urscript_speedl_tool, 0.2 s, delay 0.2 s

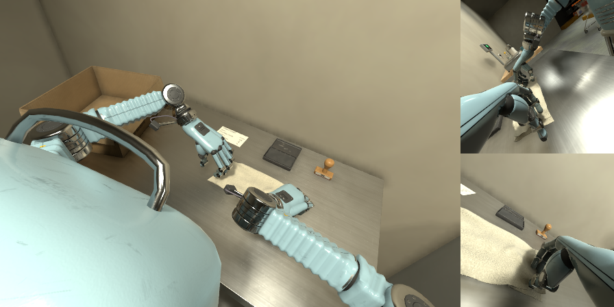R 200 544 360, 4 100 4, 78 -5 63, 24, tips 17 70 125, 25 111 127, 7 110 127, -12 111 123, -27 113 107. L -21 520 488, -4 100 2, -86 -5 51, 40, tips 16 -61 128, 24 -117 128, 7 -118 127, -11 -118 122, -28 -121 107. Camera 1462, 6 68 73, 100 -9 0

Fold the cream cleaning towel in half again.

speedl(in_tool([0.000, -0.004, -0.003, 0.00, 0.00, 0.00]), a=5) # right
rq_move(184) # right
set_thumb([0.000, -0.004, -0.004]) # right
set_index([0.000, 0.000, 0.000]) # right
set_middle([0.000, 0.005, -0.001]) # right
set_ring([0.000, 0.000, 0.000]) # right
set_little([0.000, 0.000, 0.000]) # right
speedl(in_tool([0.000, 0.000, 0.000, 0.00, 0.00, 0.00]), a=5) # left
rq_move(161) # left
set_thumb([0.000, 0.000, 0.000]) # left
set_index([0.000, 0.000, 0.000]) # left
set_middle([0.000, 0.000, 0.000]) # left
set_ring([0.000, 0.000, 0.000]) # left
set_little([0.000, 0.000, 0.000]) # left
